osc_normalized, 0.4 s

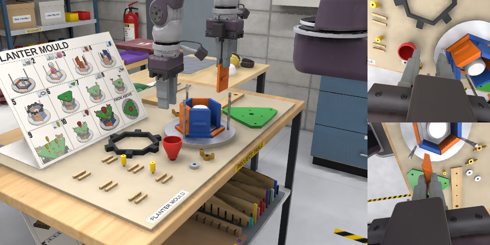R 397 -62 213, -1 1 -100, 100 -1 -1, 9. L 452 140 146, 1 0 -100, 13 -99 1, 31. Base. Camera -88 901 467, 50 -78 -38, -84 -54 0

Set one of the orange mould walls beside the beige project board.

[0.116, -0.543, -0.238, 0.000, 0.000, 0.000, 1.00, -0.121, -0.250, 0.107, 0.005, -0.005, 0.259, 0.34, 0.000, 0.000, 0.000]
